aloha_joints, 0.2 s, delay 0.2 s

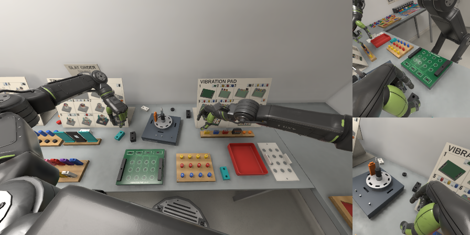R joints 91 38 -104 107 -112 35 -116, 479 -6 164, -17 38 -91, 91 42 0, 28, tips 15 17 124, 15 77 125, 6 43 74, -10 40 66, -21 39 59. L joints 85 65 -97 72 128 -98 -86, 380 397 151, -36 5 -93, 15 99 0, 14, tips 15 -26 124, 15 -67 126, 7 -44 74, -10 -40 66, -21 -39 60. Torso joints 449. Base. Camera 100 21 615, 64 16 -75, 25 -97 0
[1.477, 1.139, -1.699, 1.251, 2.242, -1.719, -1.505, 0.15, 0.015, -0.026, 0.124, 0.015, -0.067, 0.126, 0.007, -0.044, 0.074, -0.010, -0.040, 0.066, -0.021, -0.039, 0.060, 1.583, 0.657, -1.821, 1.864, -1.962, 0.616, -2.018, 0.29, 0.015, 0.017, 0.124, 0.015, 0.077, 0.125, 0.006, 0.043, 0.074, -0.010, 0.040, 0.066, -0.021, 0.039, 0.059, 0.449, 0.000, 0.000, 0.000]

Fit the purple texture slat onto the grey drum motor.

[1.515, 1.283, -1.768, 1.344, 2.159, -1.824, -1.706, 0.15, 0.015, -0.026, 0.124, 0.014, -0.067, 0.126, 0.007, -0.044, 0.074, -0.010, -0.040, 0.066, -0.021, -0.039, 0.060, 1.586, 0.658, -1.821, 1.864, -1.956, 0.617, -2.021, 0.29, 0.015, 0.017, 0.124, 0.015, 0.076, 0.125, 0.006, 0.043, 0.074, -0.010, 0.040, 0.066, -0.021, 0.039, 0.059, 0.447, 0.000, 0.000, 0.000]
